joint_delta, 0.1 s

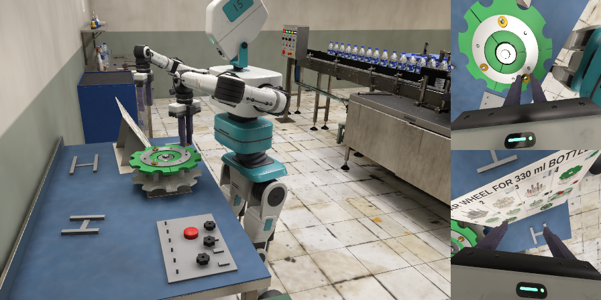R joints 110 77 -85 114 -76 111 79, 360 -380 258, 0 0 -100, -64 -77 0, 98. L joints 109 23 -93 115 108 -88 18, 344 48 201, 0 1 -100, -95 -30 -1, 23. Torso joints 401. Base. Camera 897 1263 699, -48 -79 -37, -86 52 1

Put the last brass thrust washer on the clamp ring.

R500500500500500499500500 L484473493500482519520477 B500500500
